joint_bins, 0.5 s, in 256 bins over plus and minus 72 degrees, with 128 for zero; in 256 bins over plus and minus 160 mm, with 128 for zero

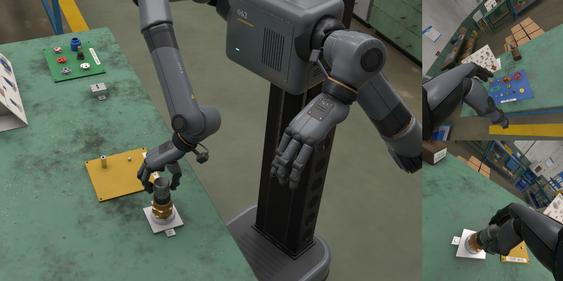R joints 113 16 -119 87 -94 69 -48, 497 29 123, 0 0 -100, 78 -63 0, 41, tips 17 18 124, 26 76 125, 6 76 124, -13 40 67. L joints 14 63 31 129 71 -109 26, 452 405 430, 0 0 -100, -100 0 0, 96, tips 17 13 122, 29 -106 123, 6 -107 125, -18 -107 121. Torso joints 703. Base. Camera 1122 857 1106, -54 -56 -63, -73 68 2

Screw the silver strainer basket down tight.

128 128 128 128 128 128 128 49 129 137 127 128 122 128 128 123 127 128 128 127 128 128 128 128 128 128 128 255 128 128 128 128 128 128 128 128 128 128 128 128 128 128 128 128
